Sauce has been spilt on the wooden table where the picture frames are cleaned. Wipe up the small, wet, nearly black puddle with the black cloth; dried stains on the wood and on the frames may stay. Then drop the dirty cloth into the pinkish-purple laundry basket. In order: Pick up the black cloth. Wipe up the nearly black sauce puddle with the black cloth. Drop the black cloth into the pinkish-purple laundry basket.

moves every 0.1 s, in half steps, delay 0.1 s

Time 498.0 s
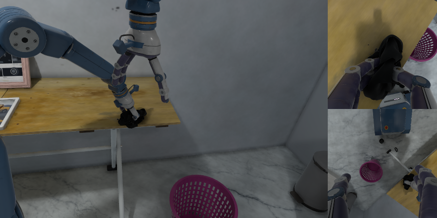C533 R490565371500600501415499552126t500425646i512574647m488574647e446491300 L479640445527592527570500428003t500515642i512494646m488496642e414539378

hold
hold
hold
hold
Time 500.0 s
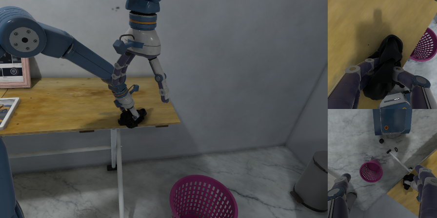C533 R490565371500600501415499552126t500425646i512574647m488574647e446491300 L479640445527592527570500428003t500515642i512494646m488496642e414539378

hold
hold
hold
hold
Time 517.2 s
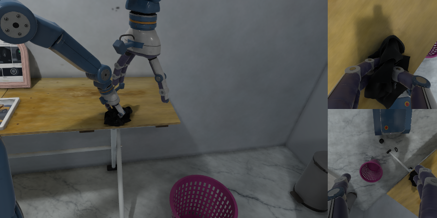C533 R490565371500600501415499552126t500425646i512574647m488574647e446491300 L463640448523594525573500432003t500515642i512494646m488496642e408533381

L488502503
L490504503
L490504503499500502500
L490504503
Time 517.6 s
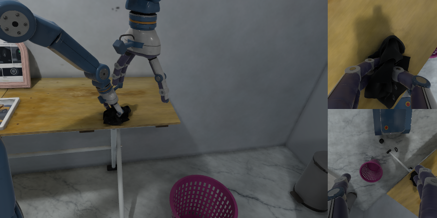C533 R490565371500600501415499552126t500425646i512574647m488574647e446491300 L461640450523594525574500432003t500515642i512494646m488496642e407533383

L489502504
L489502504498498499500
L490504503
L493504502
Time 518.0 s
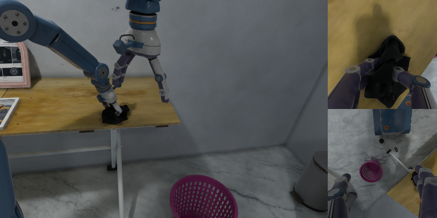C533 R490565371500600501415499552126t500425646i512574647m488574647e446491300 L459640451522594524574500433003t500515642i512494646m488496642e406533384

L493504502
L492504504499500502500
hold
hold
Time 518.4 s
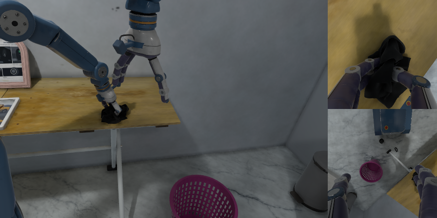C533 R490565371500600501415499552126t500425646i512574647m488574647e446491300 L458640452522594524574500433003t500515642i512494646m488496642e405533385

hold
hold
hold
hold
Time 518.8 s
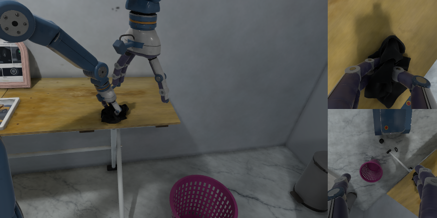C533 R490565371500600501415499552126t500425646i512574647m488574647e446491300 L458640453522595524575500433003t500515642i512494646m488496642e405533385

hold
hold
hold
hold
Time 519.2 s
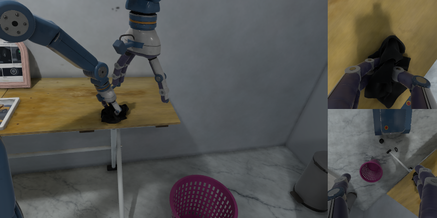C533 R490565371500600501415499552126t500425646i512574647m488574647e446491300 L458640453522595524575500433003t500515642i512494646m488496642e405533385

hold
hold
hold
hold
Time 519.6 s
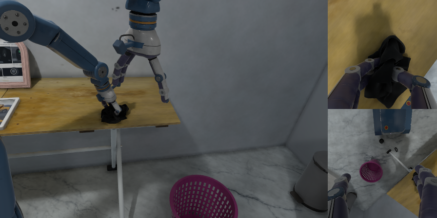C533 R490565371500600501415499552126t500425646i512574647m488574647e446491300 L458640453522595524575500433003t500515642i512494646m488496642e405533385

hold
hold
hold
hold
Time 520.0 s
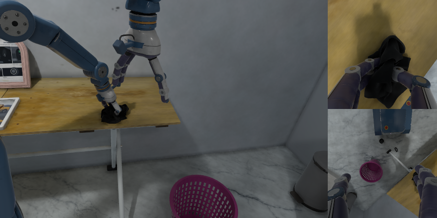C533 R490565371500600501415499552126t500425646i512574647m488574647e446491300 L458640453522595524575500433003t500515642i512494646m488496642e405533385

hold
hold
hold
hold
